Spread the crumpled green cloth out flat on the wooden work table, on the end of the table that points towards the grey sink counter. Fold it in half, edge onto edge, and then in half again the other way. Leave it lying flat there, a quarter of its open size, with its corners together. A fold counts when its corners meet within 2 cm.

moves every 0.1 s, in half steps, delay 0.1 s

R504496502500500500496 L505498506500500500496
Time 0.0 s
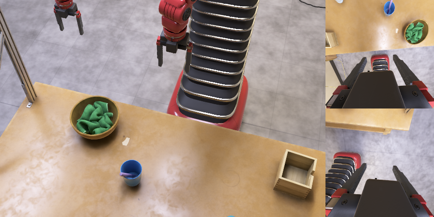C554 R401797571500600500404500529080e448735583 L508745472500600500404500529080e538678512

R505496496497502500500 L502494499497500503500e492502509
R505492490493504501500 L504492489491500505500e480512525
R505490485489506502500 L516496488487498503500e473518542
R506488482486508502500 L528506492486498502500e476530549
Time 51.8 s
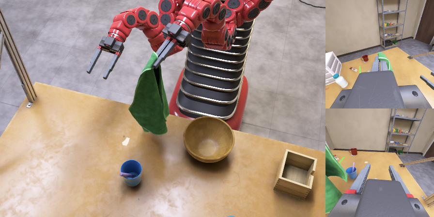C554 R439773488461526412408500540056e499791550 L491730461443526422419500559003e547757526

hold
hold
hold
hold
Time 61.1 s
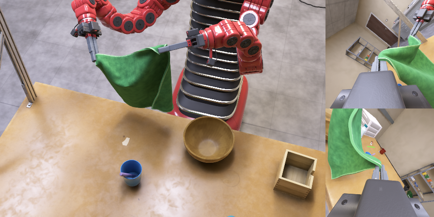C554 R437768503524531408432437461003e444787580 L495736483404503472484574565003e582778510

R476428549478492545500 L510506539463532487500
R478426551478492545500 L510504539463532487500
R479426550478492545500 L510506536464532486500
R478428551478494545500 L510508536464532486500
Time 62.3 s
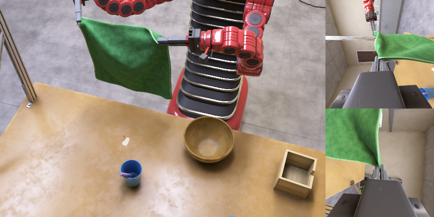C554 R423745527513518402499402482003e432777605 L494744503402516515517598507003e579777505

R443536557494510548500 L460538566457524511500
R445536555494510548500 L458538568458524512500
R443536557495510546500 L460538566458522512500
R448534556495508544500 L460538564459522511500
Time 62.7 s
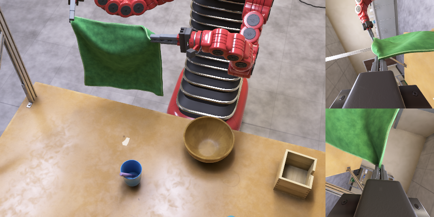C554 R413751536504516401523404485003e431783613 L487750513404514524510598482003e572784509

R461526541496506532500 L472528548470516508500
hold
hold
hold
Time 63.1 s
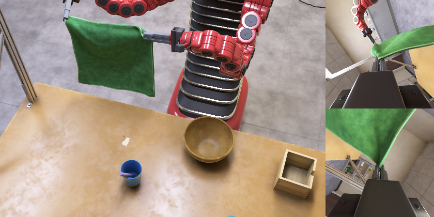C554 R406756543497514401541410486003e431788619 L481756521406514531503593464003e566789513

R503496503 L504496502498500501500
hold
hold
hold
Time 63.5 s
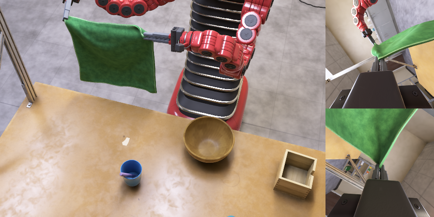C554 R406756543497514401542410486003e431788619 L481756521406514531502593463003e566789513

R503496500
hold
hold
hold
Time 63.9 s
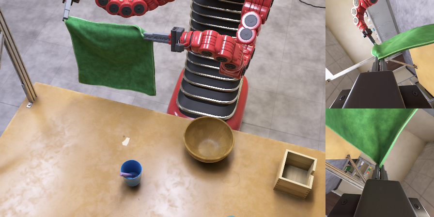C554 R406756543497514401542410486003e431788619 L481756521406514531502593463003e566789513

hold
hold
hold
hold
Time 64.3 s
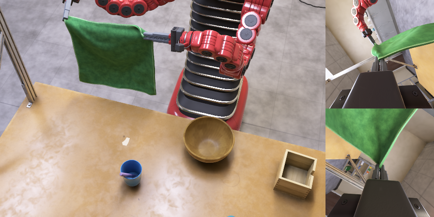C554 R406756543497514401542410486003e431788619 L481756521406514531502593463003e566789513

hold
hold
hold
hold
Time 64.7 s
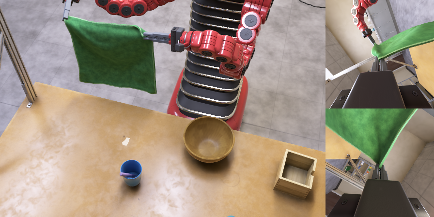C554 R406756543497514401542410486003e431788619 L481756521406514531502593463003e566789513

hold
hold
hold
hold
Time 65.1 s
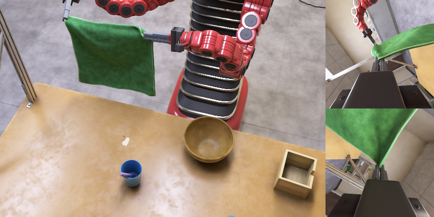C554 R406756543497514401542410486003e431788619 L481756521406514531502593463003e566789513

hold
hold
hold
hold
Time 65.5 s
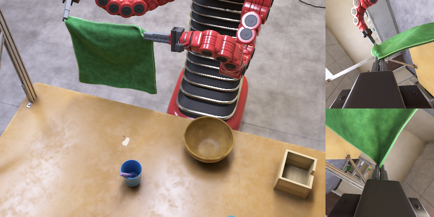C554 R406756543497514401542410486003e431788619 L481756521406514531502593463003e566789513

hold
hold
hold
hold
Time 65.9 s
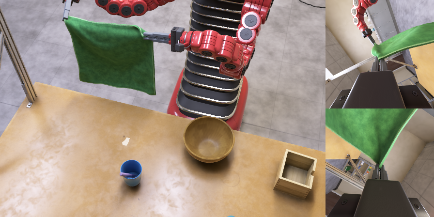C554 R406756543497514401542410486003e431788619 L481756521406514531502593463003e566789513

hold
hold
hold
hold
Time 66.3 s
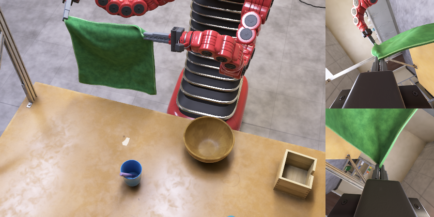C554 R406756543497514401542410486003e431788619 L481756521406514531502593463003e566789513

hold
hold
hold
hold
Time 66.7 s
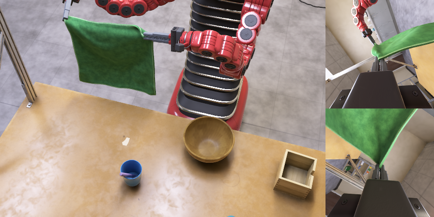C554 R406756543497514401542410486003e431788619 L481756521406514531502593463003e566789513

hold
hold
hold
hold
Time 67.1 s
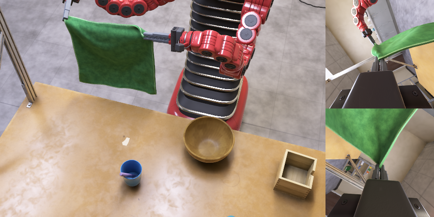C554 R406756543497514401542410486003e431788619 L481756521406514531502593463003e566789513

hold
hold
hold
hold
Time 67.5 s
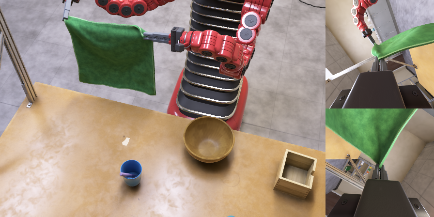C554 R406756543497514401542410486003e431788619 L481756521406514531502593463003e566789513

R503536503 L501536502499500498500
R501574502501502502500 L503574500
R502608499503502500500 L500608497497500497500
R499618493506500500500 L499618493497500497500e519584528
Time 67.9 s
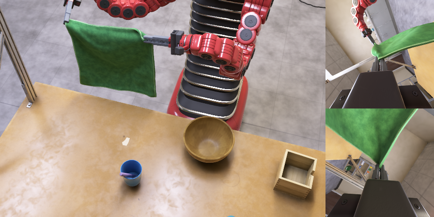C554 R406762543496514401542410486003e433792619 L481762521406515531503593463003e566792514

R496616480509504498500 L496616480496494493500
R490610464511508498500 L491612465498484489500
R484604442514516498500 L484604442498472486500
R479596423517522498500 L479596423498462483500
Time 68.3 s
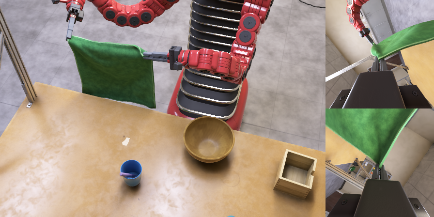C554 R405781539494518402540411481003e438805616 L480781518405519527508592462003e569805519

R475592410520526499500 L476590407499454480500
R473588402521528497500 L475588400497450479500
R472584400521530497500 L474584396497450479500
R471584399521532497500 L474584396499450480500
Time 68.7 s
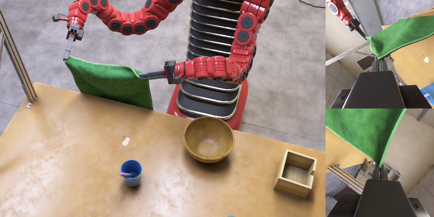C554 R400796525482529406536413467003e443811606 L475796503404529505526590466003e570810522

R471586399521532497500 L475586395499448480500
R471586396519532497500 L475588395500448482500
R469590397516532497500 L475590395501448483500
R469590397513534497500 L474592393503450485500
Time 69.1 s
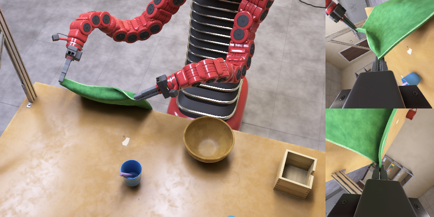C554 R395809511471538412528416454003e447814592 L471809489409538483541587473003e566811525

R471592399513534497500 L475594395504450486500
R472592400513536497500 L475594395505450488500
R475590403512534495500 L478590398504450489500
R476582407510534497500 L479584405504452489500
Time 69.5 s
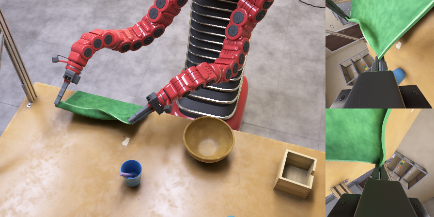C554 R389826492457546423515419443003e452816577 L466826470421546461554584490003e557812527

R476578417509530498500 L482578415502456490500
R481570426507528499500 L484570426502462493500
R482560433506524498500 L486564435502466493500e408454516
R487552442506522498500 L487558445503472495500e410444503
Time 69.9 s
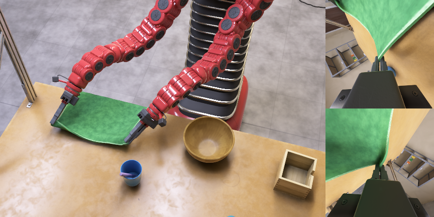C554 R385838480448550431506422438003e456814561 L463837457432550447558581502003e544810529

R492532457 L490538464502480496500e430448502
R499516477502510499500 Le456464501
L497506500500494497500
hold
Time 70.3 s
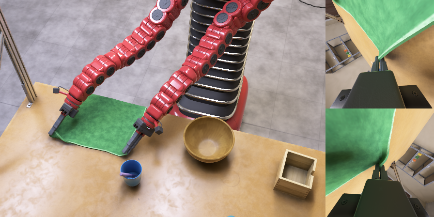C554 R383846472442553438499423436003e458810551 L461845449440552439559580510003e534804530

hold
hold
hold
hold
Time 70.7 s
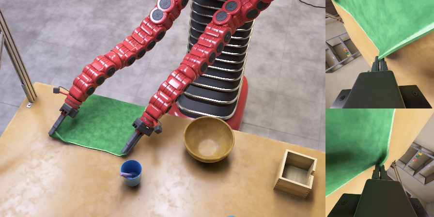C554 R383845472442553438498423436003e458810551 L460845450441553439559580511003e532802530

R502494499 L504496499
hold
hold
hold
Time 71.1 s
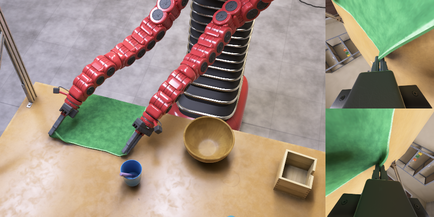C554 R383845472442553438498423436003e458810551 L460845449441553439559580511003e532802530

hold
hold
R501496502
hold
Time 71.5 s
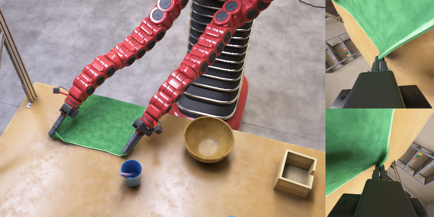C554 R383845471442553438498423436003e458810550 L460845449441553439559580511003e532802530

hold
R501496502500500500510 L504498502500500500510
R501496502500500500507 L504498502500500500507
hold
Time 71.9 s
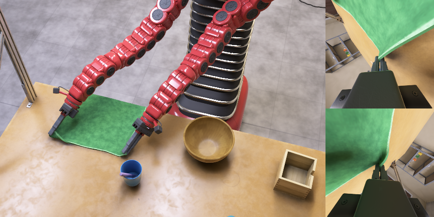C554 R383845472442553438498423436004e458810551 L460845449441553439559580511006e532802530

hold
R501496502500500500508 L501496502500500500508
hold
hold
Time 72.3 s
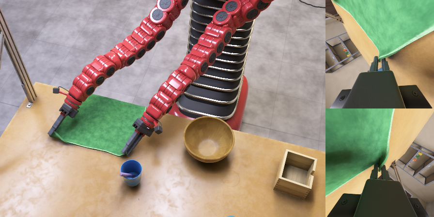C554 R383845472442553438498423436009e458809551 L460845449441553439560580511009e532802530

hold
R497490503500500500504 L513492500500500500504
R487480506 L529480496
R479468513500500500504 L544468493501498502504
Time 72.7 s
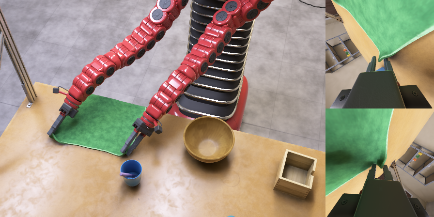C554 R383845472442553438498423436021e458809551 L461845449441553439560580511021e532802530

R479456515499502498500 L550458494503496503500
R484446519493508492505 L544446502508494509505
R497440521487514485500 L540440510515486514500
R510432523480522477505 L533430517521482519505
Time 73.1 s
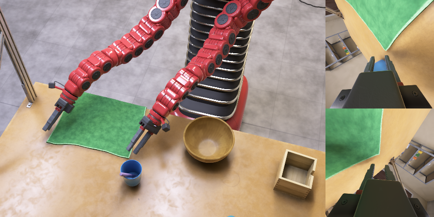C554 R380838474442553438495422437030e455806551 L468839448441553439558580514030e539805529

R518424524478524474500 L528420521524476524500
R521420524477526470505 L528420523527476525505
R522416523477526470500 L524416524525474526500
R520428520481522474500 L521430521523478520500
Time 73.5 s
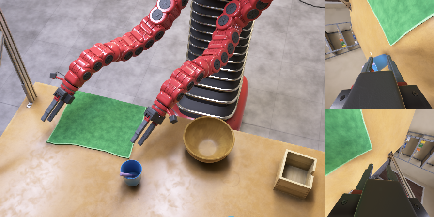C554 R382827478441554440477417449040e456805554 L473828452443554438545584531040e545802530

R512450514487516485500 L510452515515486514500
R507476508 L508476506
hold
hold
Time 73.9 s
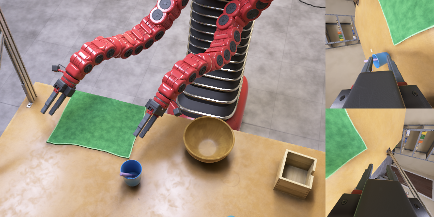C554 R384820480441555441465417457040e456802554 L475820453444555438536584541040e547798530

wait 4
R501496502
hold
hold
R533510514493518480506 L504500517519480516497
R563524525487538461513 L506504532535460531500e493502514
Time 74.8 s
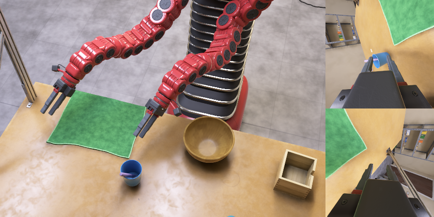C554 R384820480441555441465417458040e456802554 L475820453444555438536584541040e547798530

R591536535483556443500 L508508546549444542500e494504518
R601542537482562436507 L512510548555438545500e492506512
R604544538482564433500 L511508549556436547500
R605542536481564432506 L512510548556434547496
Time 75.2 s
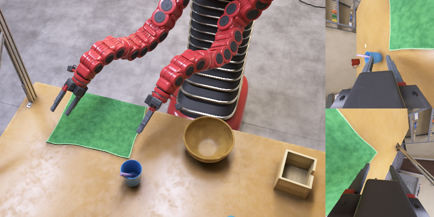C554 R397826485443566451434428479060e462804553 L476822460449559438503574567037e547798532

R608542536481564432500 L509506550556434547500
R608542536481566432507 L510510552556434547500
R612542535482564431500 L509508550557434548500
R608544534484562432507 L509510550556436547497
